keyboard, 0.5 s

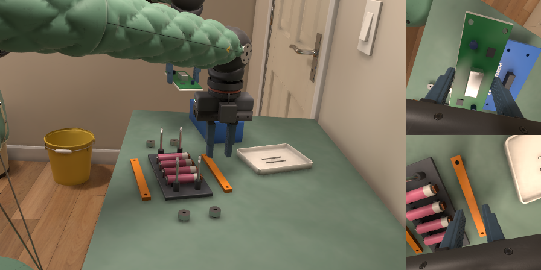R 58 362 815, 0 100 0, 98 0 20, 28. L -32 283 1076, 0 100 0, 96 1 29, 57. Camera 416, 3 38 93, 100 -7 0

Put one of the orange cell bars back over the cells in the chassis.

R> f22 w1 q4 L> x3
